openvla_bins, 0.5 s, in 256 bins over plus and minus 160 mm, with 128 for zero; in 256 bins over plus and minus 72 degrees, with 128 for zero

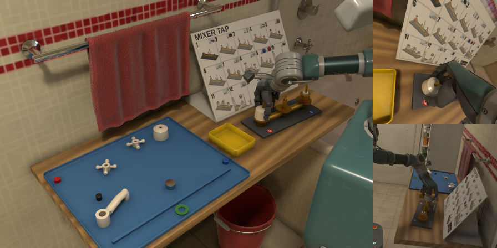R 244 -45 1166, 0 82 57, -11 -57 81, 60, tips 15 9 124, 24 84 125, 6 84 125, -10 40 66, -21 40 59. Base. Camera 698, 1 -82 -57

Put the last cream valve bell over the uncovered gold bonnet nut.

121 97 102 128 129 129 159 128 128 128 128 128 128 128 128 128 128 128 128 129 127 128 128 128 128
